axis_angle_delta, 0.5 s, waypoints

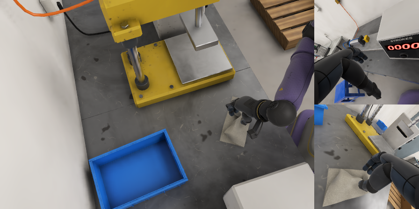R 218 -425 60, 0 0 -100, -47 -88 0, 29, tips 17 18 105, 26 62 106, 7 62 106. L 353 -41 226, -8 0 -100, -100 0 8, 83, tips 17 11 104, 26 -92 107, 7 -92 107. Camera 618 -421 868, -35 -30 -89, -48 87 -11

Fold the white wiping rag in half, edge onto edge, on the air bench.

right position: 0.5 0.3 1.2; rotation: 0.01 0.00 -1.00 20.7; gripper: 2.9; thumb: 0.0 0.0 0.0; index: 0.0 0.0 0.0; middle: 0.0 0.0 0.0
left position: 0.0 -0.1 0.1; rotation: -0.05 1.00 0.03 0.4
